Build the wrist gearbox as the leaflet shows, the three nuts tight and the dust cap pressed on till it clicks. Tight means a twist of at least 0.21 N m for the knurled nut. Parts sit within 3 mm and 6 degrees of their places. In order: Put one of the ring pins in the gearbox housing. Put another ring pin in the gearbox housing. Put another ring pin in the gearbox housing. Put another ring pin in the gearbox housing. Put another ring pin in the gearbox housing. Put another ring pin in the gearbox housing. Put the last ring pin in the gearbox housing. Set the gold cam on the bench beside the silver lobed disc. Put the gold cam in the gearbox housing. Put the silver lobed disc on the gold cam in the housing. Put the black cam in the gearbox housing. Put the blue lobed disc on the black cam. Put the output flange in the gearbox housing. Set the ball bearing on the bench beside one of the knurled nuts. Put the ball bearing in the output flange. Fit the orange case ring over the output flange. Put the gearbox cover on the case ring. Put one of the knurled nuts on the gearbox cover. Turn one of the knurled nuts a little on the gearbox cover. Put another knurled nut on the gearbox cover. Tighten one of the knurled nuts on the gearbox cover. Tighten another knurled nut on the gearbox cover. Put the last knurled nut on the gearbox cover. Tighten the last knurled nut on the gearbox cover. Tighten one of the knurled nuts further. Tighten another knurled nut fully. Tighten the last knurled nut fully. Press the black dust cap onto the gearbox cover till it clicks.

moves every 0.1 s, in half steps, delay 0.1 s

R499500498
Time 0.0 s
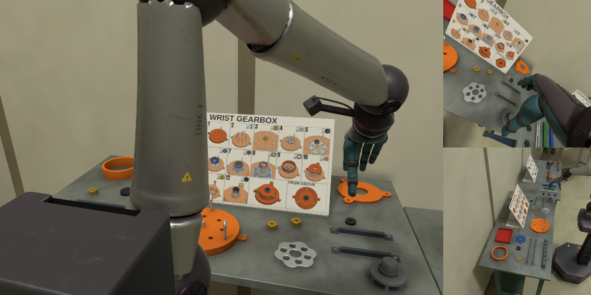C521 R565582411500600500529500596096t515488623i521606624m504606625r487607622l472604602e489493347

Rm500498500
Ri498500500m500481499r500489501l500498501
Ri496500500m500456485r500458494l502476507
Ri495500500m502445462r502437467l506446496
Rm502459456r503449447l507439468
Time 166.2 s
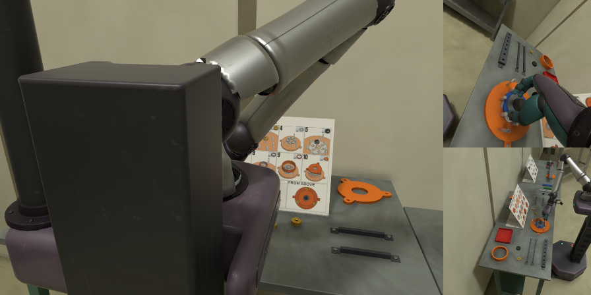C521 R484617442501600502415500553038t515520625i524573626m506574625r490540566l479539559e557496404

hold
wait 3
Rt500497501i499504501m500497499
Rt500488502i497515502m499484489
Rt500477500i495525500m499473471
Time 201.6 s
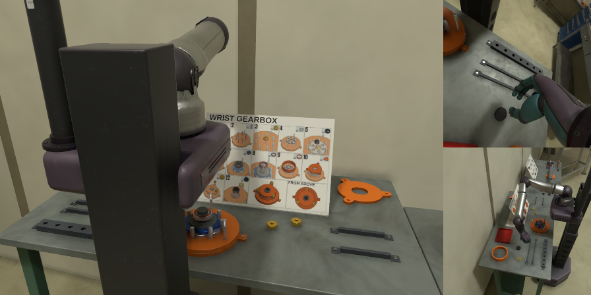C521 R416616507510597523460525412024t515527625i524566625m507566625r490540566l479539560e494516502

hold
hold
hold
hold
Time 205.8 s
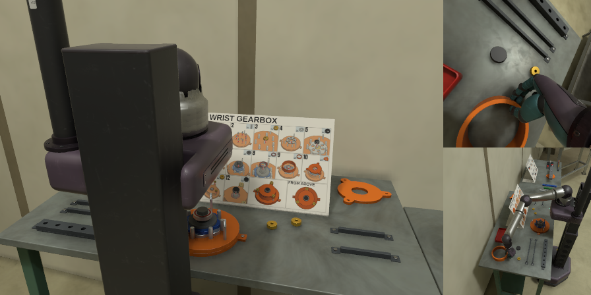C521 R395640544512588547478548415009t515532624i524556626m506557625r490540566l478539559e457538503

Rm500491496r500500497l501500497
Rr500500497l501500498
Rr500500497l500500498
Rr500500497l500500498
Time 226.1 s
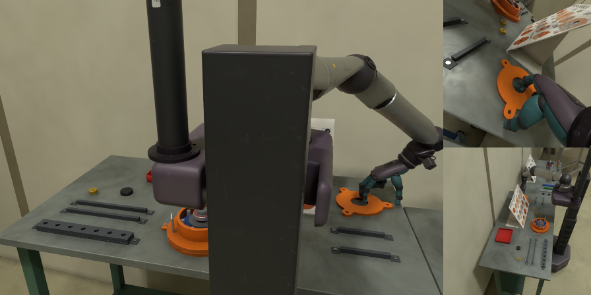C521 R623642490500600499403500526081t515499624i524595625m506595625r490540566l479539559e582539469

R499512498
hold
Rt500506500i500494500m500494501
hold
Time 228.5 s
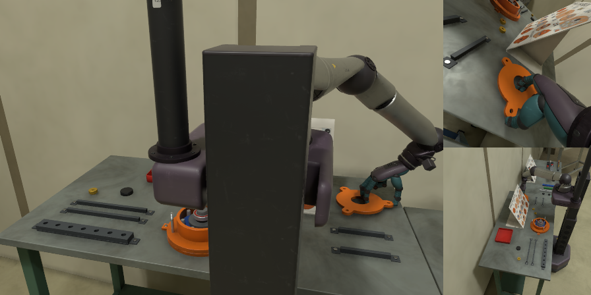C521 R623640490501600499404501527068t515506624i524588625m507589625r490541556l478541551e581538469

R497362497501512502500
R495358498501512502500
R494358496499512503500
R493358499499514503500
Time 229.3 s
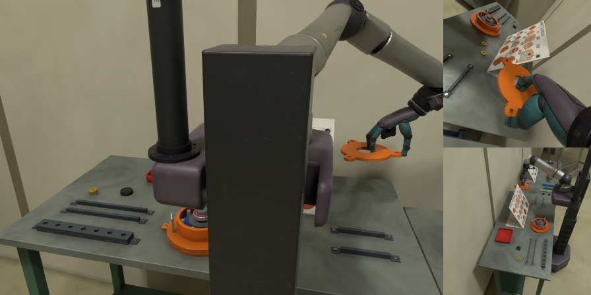C521 R622593490501600500409501541068t515506624i524588625m507589625r490543556l478541551e570500472

R480364494501514502500
R467382489501512502500
R452406486501510502500
R445440485
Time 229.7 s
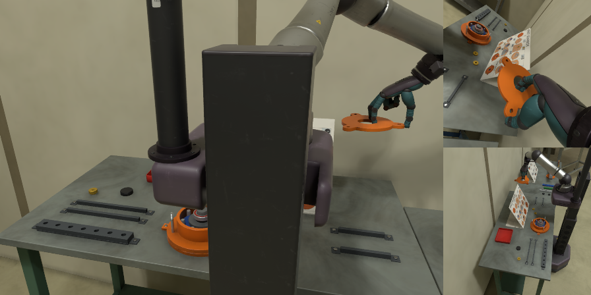C521 R620574489501600500412501547068t515506624i524588625m507589625r490543556l478541551e564490470

R449468488499504503500t504540493
R465488489
R482496493
hold
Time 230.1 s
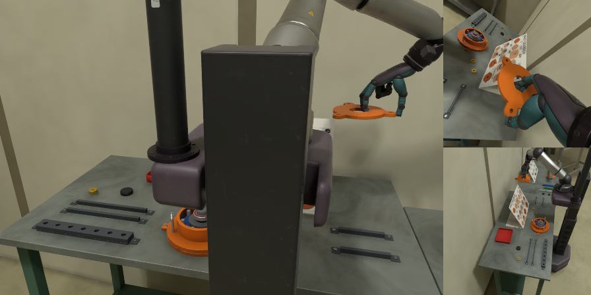C521 R611567487501600499413501550068t515506625i524588625m507589625r490543556l478541551e556482469

hold
hold
B499502500
R499496498503500503500 B495507500
B489514500
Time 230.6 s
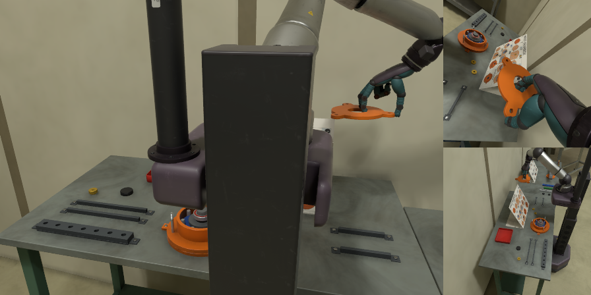C521 R611567487501600499413501550068t516505625i524588625m507589625r490543556l478541551e556481469

B484522500
B479529499
B474536499
B469541499
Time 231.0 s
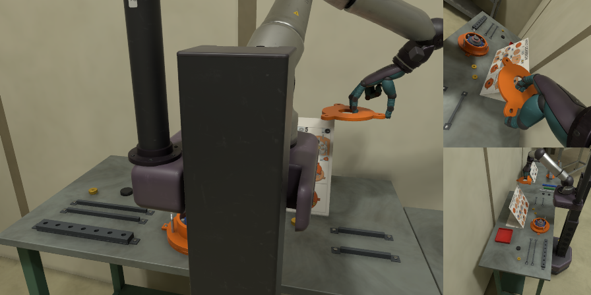C521 R599567482500600500413500550068t516505625i524588625m507589625r490543556l478541551e541481464

B466546500
R497496497 B463549499
B461553499
B459555499
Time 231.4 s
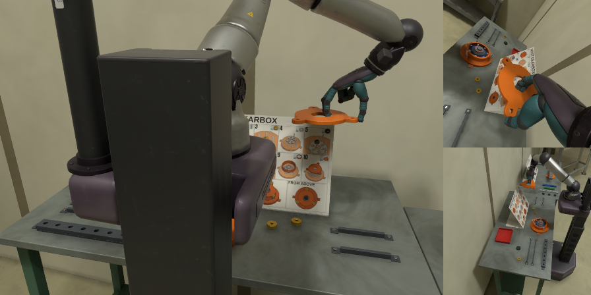C521 R578567475500600500413500550068t516505625i524588625m507589625r490543556l478541551e524481457

B458556499
B459556499
B460555499
B461552499
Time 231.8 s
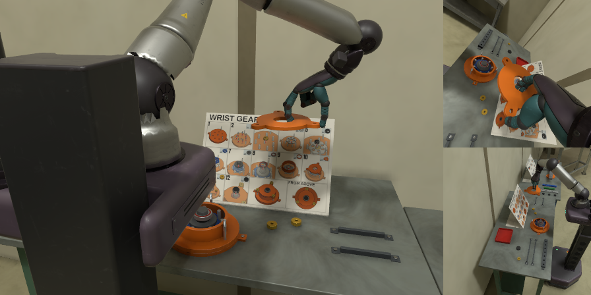C521 R546567464500600500414500550068t516505625i524588625m507589625r490543556l478541551e489481445

B463549499
B467545500
B470540500
B474535499
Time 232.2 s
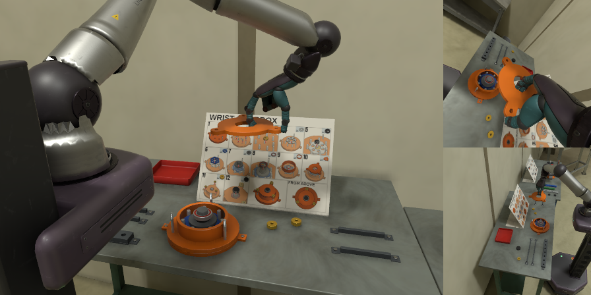C521 R522567455501600500414500550068t516505625i524588625m507589625r490543556l478541551e465482437

B479528499
B485521500
B490514500
hold
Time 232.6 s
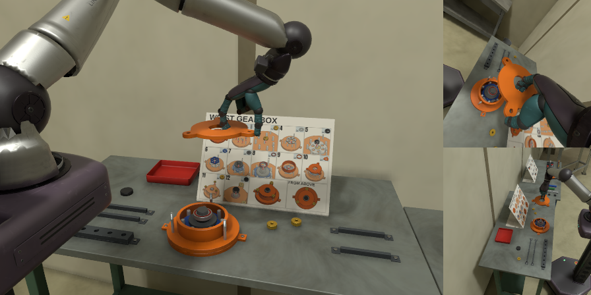C521 R509567451501600500414501550068t516505625i524588625m507589625r490543556l478541551e456482434

hold
hold
hold
hold
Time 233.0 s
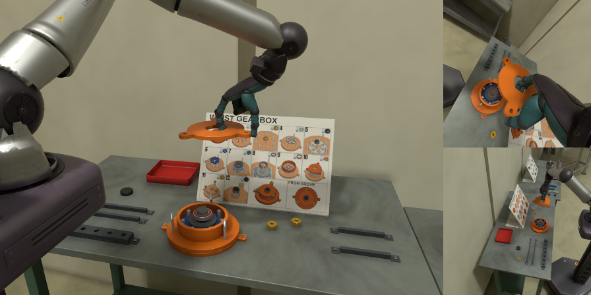C521 R509568451500600500414500551068t516505625i524588625m507589625r490543556l478541551e454482433

hold
hold
hold
hold
R499500498
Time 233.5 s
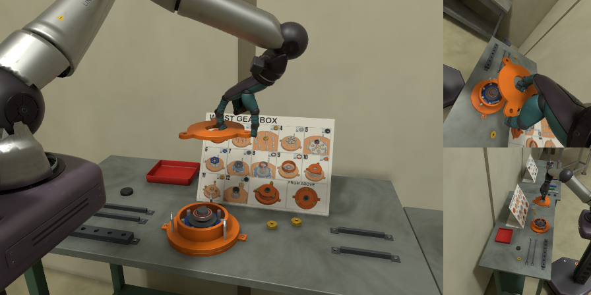C521 R508567451500600500414500551068t516505625i524588625m507589625r490543556l478541551e454481433

R498510496e500514500
R498522496e500528500
R498536496e500542500
R497548499e500550500
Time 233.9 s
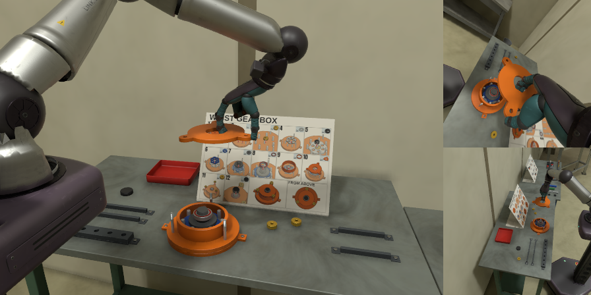C521 R508571450500600500414500551068t516505625i524588625m507589625r490543556l478541551e454485433

R497560499e503558501
R497562499e503560501
R499558498e503558501
R499550498e502554499
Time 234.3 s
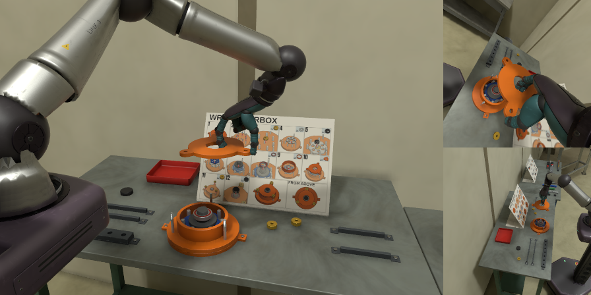C521 R508582451500600500414500551068t516505625i524588625m507589625r490543556l478541551e454495434

R499548498e502552499
R499546498e501550497
R498548496e502552499
R498548496e502552499
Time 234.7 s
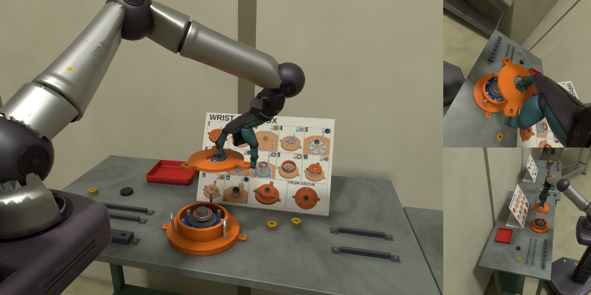C521 R508589451500600500414500551068t516505625i524588625m507589625r490543556l478541551e454501434

R498546496e500552500
R499548498e500552500
R499546498e501550497
R499550498e502552499
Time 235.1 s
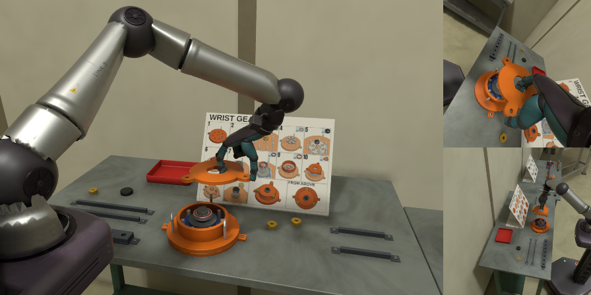C521 R508598450500600500414500551068t516505625i524588625m507589625r490543556l478541551e454510434

R499546498e501550497
R499546498e500552500
R499546498e499550498
R499548498e500552500
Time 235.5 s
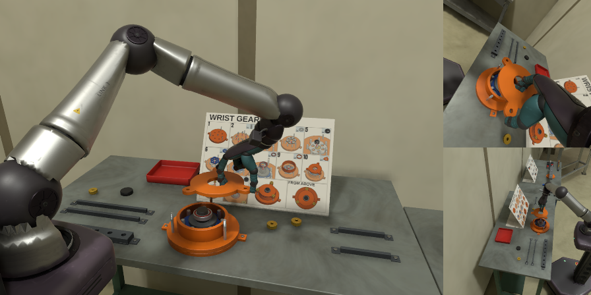C521 R508607450501600500414500551068t516505625i524588625m507589625r490543556l478541551e454520434

R497546499e499550498
R499542498e499550498
R499532498e498544496
R499520498e498530496
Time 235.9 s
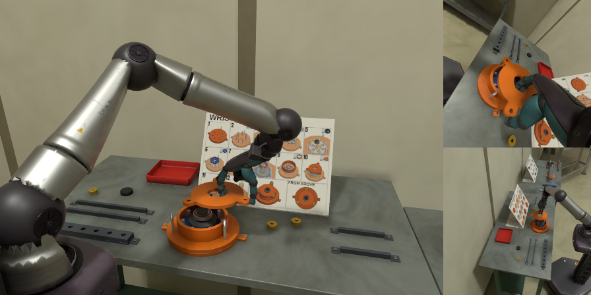C521 R508614451501600500414500551068t516505625i524588625m507589625r490543556l478541551e454527434

hold
hold
hold
hold
R483486492501508502500
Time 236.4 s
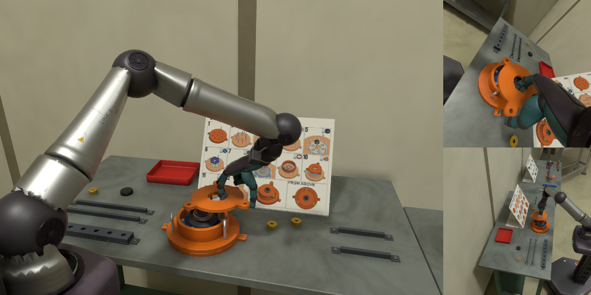C521 R508616451501600500414500551068t516505625i524588625m507589625r490543556l478541551e454530433

R466478487501518502500
R438488480501530502500
R423510476502538504500
R434530480502534504500
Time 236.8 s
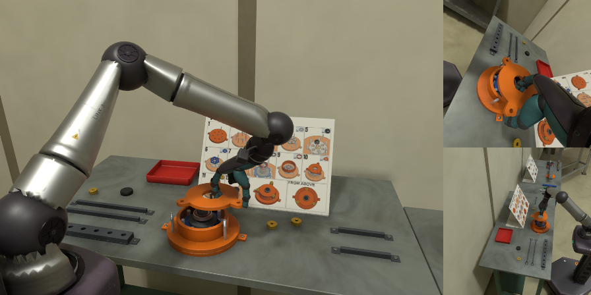C521 R502615449500600500420500560068t516505625i524588625m507589625r490543556l478541551e449526432

R458538486501524502500
R481530493
hold
R498504496501502502500
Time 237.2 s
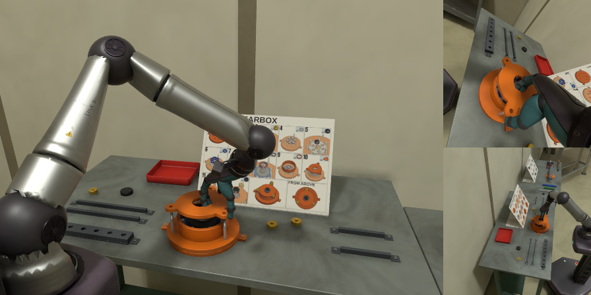C521 R495621447500600500429500570068t516505625i524588625m507589625r490543556l478541551e443523432

hold
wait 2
R499494498503498501500
R500490500505498502500
R500488500505496502500
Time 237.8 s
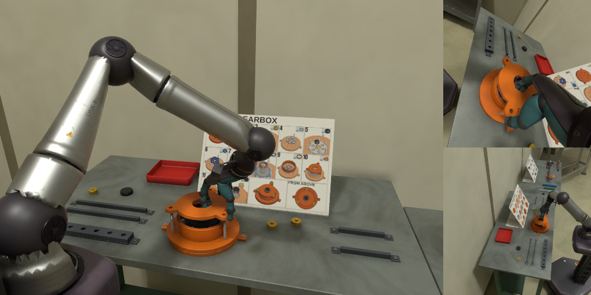C521 R495621446500600500429500570068t516505625i524588625m507589625r490543556l478541551e444524432

R502492499505498502500
R501498497
R499504498
R499508498
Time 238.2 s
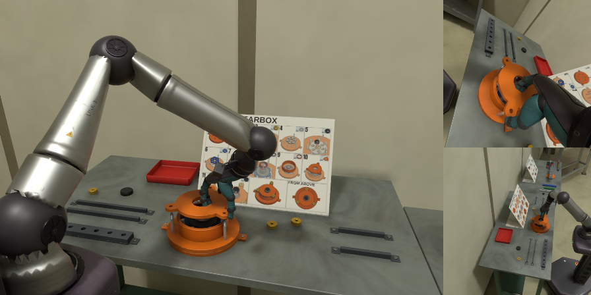C521 R496620447499600502428498569068t516505625i524588625m507589625r490543556l478541551e444523432

R499510498
R499510498
R499510498
R499510498
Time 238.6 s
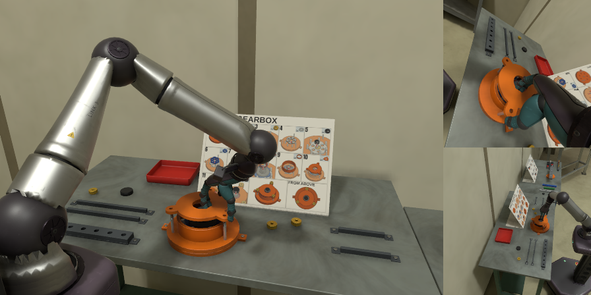C521 R496622447499600502428498569068t516505625i524588625m507589625r490543556l478541551e445524432

R499510498
R499510498
R499510498
R499508498
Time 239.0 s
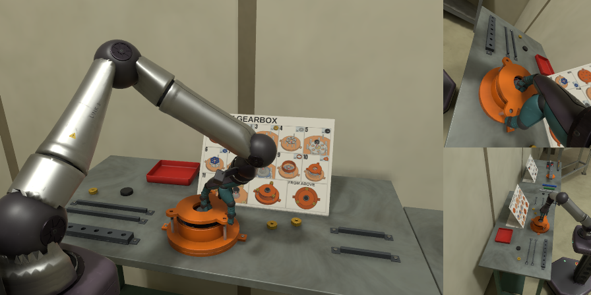C521 R496625447499600502428498569068t516505625i524588625m507589625r490543556l478541551e446526433

hold
hold
hold
R497500499500500500500t502521499i499488500m499492500
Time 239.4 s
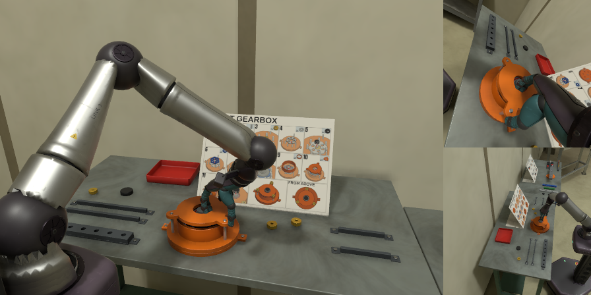C521 R496626447499600502428498569068t516505625i524588626m507589625r490543556l478541551e446526433

Rt500501500i500501500m500500501
Rt500498500i500502500m500502500
Rt500496500i500504500m500504500
Rt500495500i500506500m500506499r500499502l500499501
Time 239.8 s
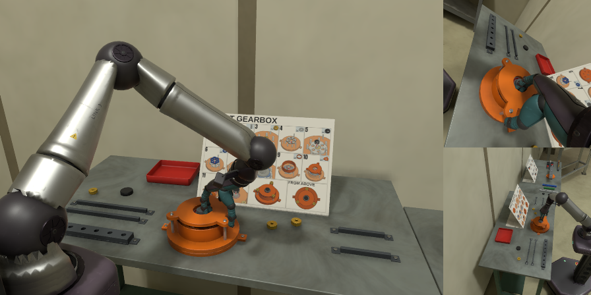C521 R496626447499600502428498569071t516503624i524589626m507590626r490543556l478541551e446526433

Ri500507500m500507500r500497503l501497503
Rt499499500i500508500m500507500r500498506l500498505
Ri501508499m499507500r500499504l500499503
Rt500502500i501508498m499507499r500500503l500500502
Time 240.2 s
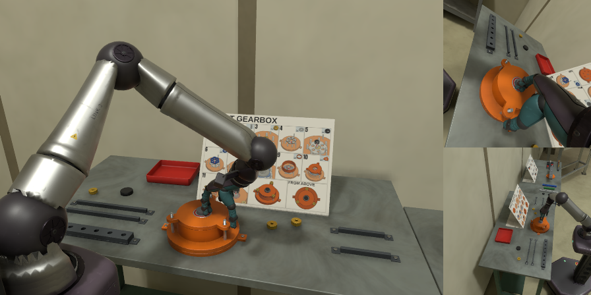C521 R496626446499600502428498569078t516498624i523592626m507592625r490540559l479539554e446526433

Rm499507499r500500502l501500502
Rt500501500i501508498m500508499r500500502
Ri500508498r500500502
Ri500508498r500500502l500500502
Ri500508498r500500502
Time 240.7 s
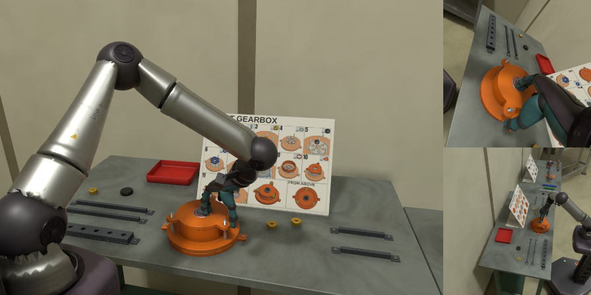C521 R496626446499600502428498570078t515500624i524594625m506594625r490540564l479539558e446526433

R495496502m501507500r500500502l500500502
R496480502i500508499m501508500
R505466506502498499500t500506500i500496500m501497501
R535472519502494499500t500512500i500487500m500489500
R570492530499492498500i500486501m500488500
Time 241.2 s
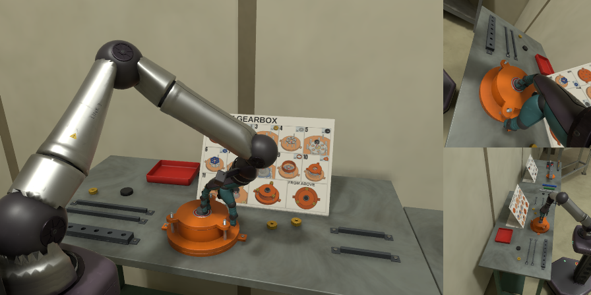C521 R496623447499600502428498569076t515503625i524594625m507595626r490540566l479539560e446525433

R599510539498488501500t500511500i500487500m500488500
R609518543498486501500t500510500i500488500m500488500
R610522545500484500500t500508500i500495500m500488500
R608526543499484498500t500502500i500495500m500495500
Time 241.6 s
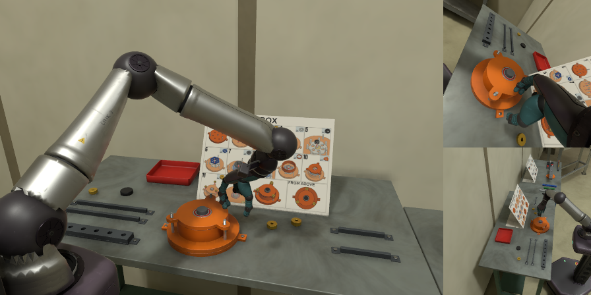C521 R512624454499600501423499564044t515517625i524576625m506578626r490540566l479539560e460537434

R603534543499486498500t500502500m500497500
R594544538499488498500t500506499i500495499m500497499r500500499l500500499
R567550527501490497500t500502500i500499500m500499500r499500500l501500500
R540548515t500507499i499496500m500496499r500500499l500500499
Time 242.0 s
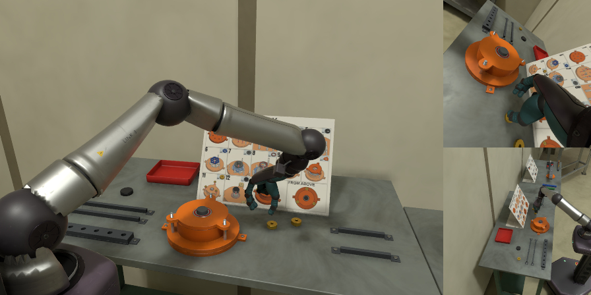C521 R528629460499600500419499558037t515521624i524572625m506573625r490540566l479539559e472548432

R516532506t500498500i500501500m500501500r500500501l500500501
Ri500501500m500501500
R500504500
R497500499500500500500
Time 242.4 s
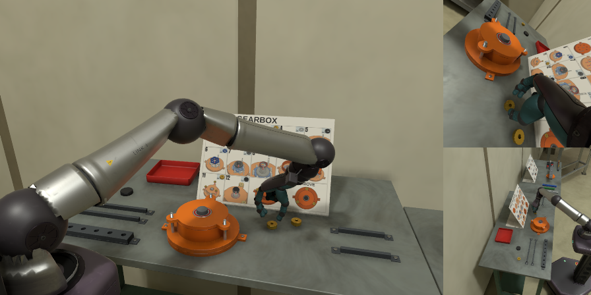C521 R533635462500600500417500556034t515522624i524572625m506572625r490540566l478539560e477556431

hold
hold
R500512500
R503526503
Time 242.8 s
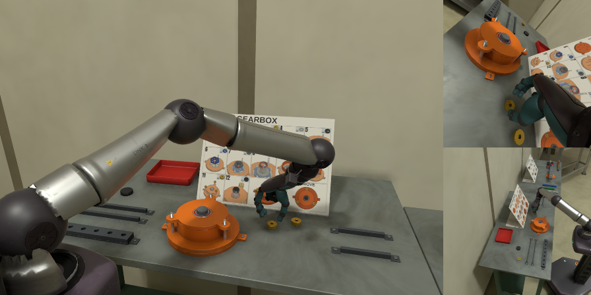C521 R533636462500600500417500556036t515521624i524572625m506573625r490540566l478539560e477556431

R503536503
R503536501
R499528498
R499520498t500504500i500496500m500496500
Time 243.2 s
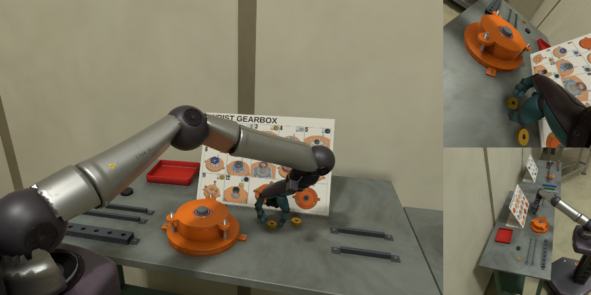C521 R534641463500600500417500556036t515521624i524572625m506573625r490540566l478539560e479560431

R497510499
Rt500504500i500496500m500495500
Rt500503500i500496500m500495500
Rt500503500i500496500m500496500
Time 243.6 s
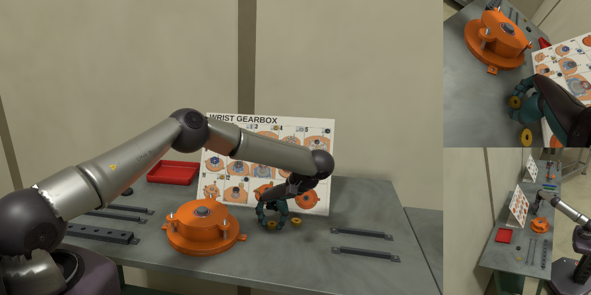C521 R534643463500600500417500556027t515525624i524567625m506567625r490540566l478539560e479561431

Rt500503500i500496500m500495500
Rt500499500i500501500m500495500
Rt500502500i500499500m500499500
Rt500508498i499496499m500498499r500500498l501500498
Rt501512497i499495498m500498498r500500497
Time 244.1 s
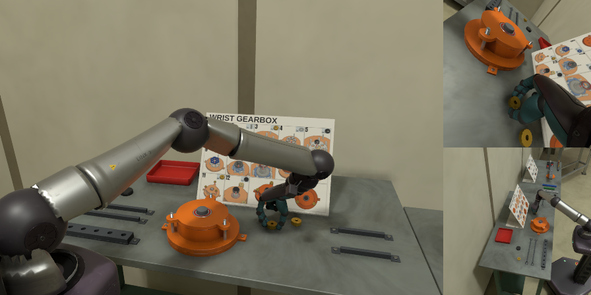C521 R533643463500600500417500556025t515525624i524566625m506564626r490540566l478539560e479561431

R499496498500498500500t500507499i500497499m500499499r500500497l501500497
R497478499500494500500t500507499m500497499r500500497l501500497
R495454498500486500500t500507498i499495499r500500497
R487420501500470500500t501509498m500496498r500500497l501500497
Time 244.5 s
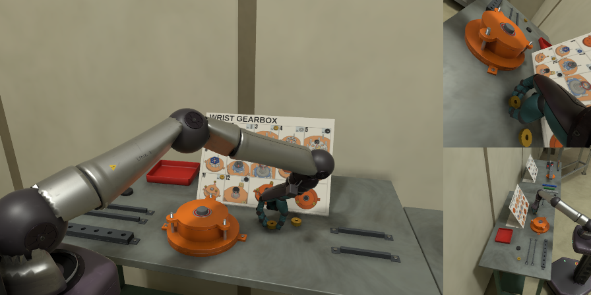C521 R534643463500600500416500555023t515527624i524566625m507565625r490540563l479539557e479561431

R476396506500452500500t501510498i499494499m499494498r500500497
R456386515500436500500l500500498
R435394521500424500500t501511497i499493498r500501497l500501498
R410414530500418500500t501513497e440456532
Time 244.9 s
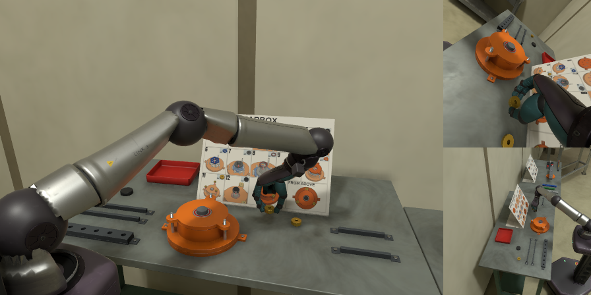C521 R531628464500600500406500534022t515527624i524565625m506564625r490540560l479539554e477556431

R391440536498414501500t501514496i499492498m500494498e422458540
R378464540498414501500i499493498r499501499l500501499e405460547
R371482541498416501500
R370492542498422501500
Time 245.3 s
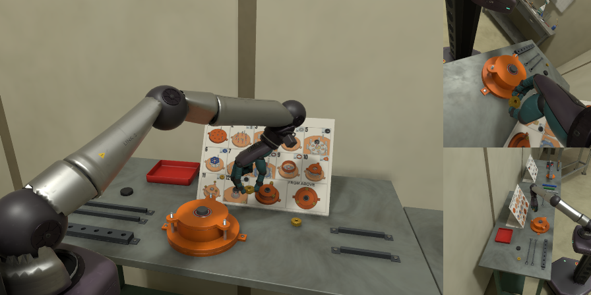C521 R515617470500600500401500487022t516528624i524565625m506564625r490541558l479540552e465549437

R373498540498430501500r500501499l500501499
R399504533498448501500
R428510521500466500500
R461510511500482500500t500513497i499492498r500502499
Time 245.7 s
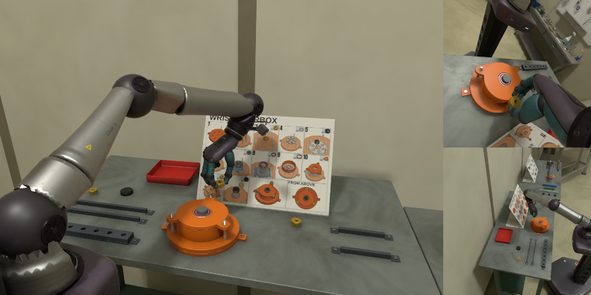C521 R493616477500600500416500446022t516528624i524565625m506564625r490542556l478542551e445544445

hold
hold
hold
hold
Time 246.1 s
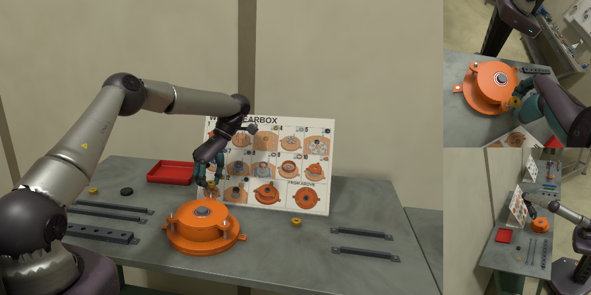C521 R490617478500600500419500442022t515527624i524565625m506564625r490543556l478542551e443544446

hold
R501502497
R501506497
R501510497
R501512497
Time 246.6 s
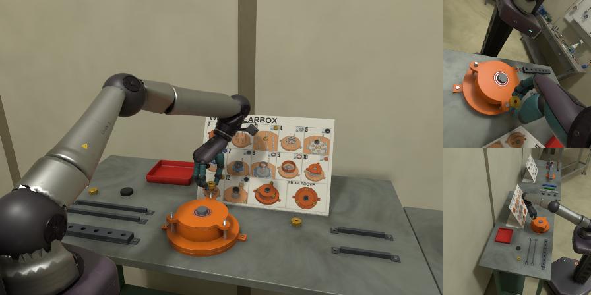C521 R490618478500600500419500442022t515527624i524565625m506564625r490543556l478542551e443544446

R501512497
R499514498
R499514498
R499514498
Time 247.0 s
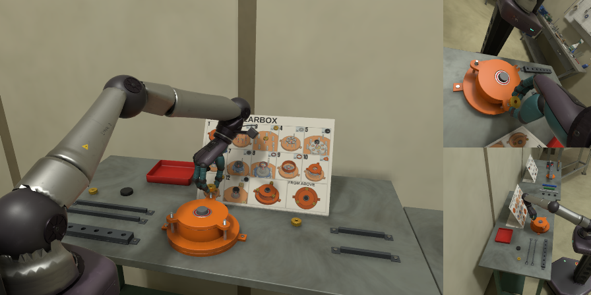C521 R490621478500600500419500442022t515527624i524565625m506564625r490543556l478542551e443546447

R499512498
R498512496
R498512496
R499512498
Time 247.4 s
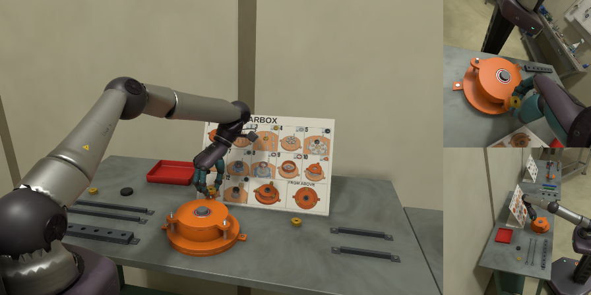C521 R490623478500600500419500442022t515527624i524565625m506564625r490543556l478542551e443546447

R501508497
R501504497
hold
hold
R499500498500524500500t501519495i499491498m500492497
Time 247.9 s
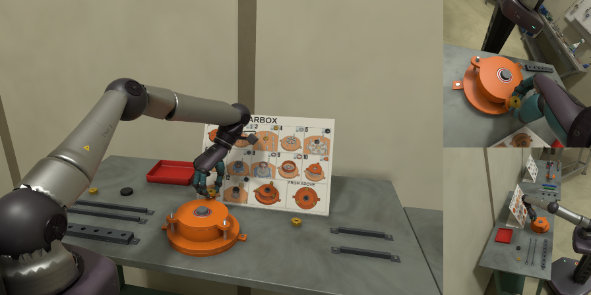C521 R490624478500600500419500442022t515527624i524564625m506564625r490543556l478542551e443547447

R499500498500550500500t502520494i499491497
R501500497500588500500
R499500498500616500500i498491497
R499500498500634500500
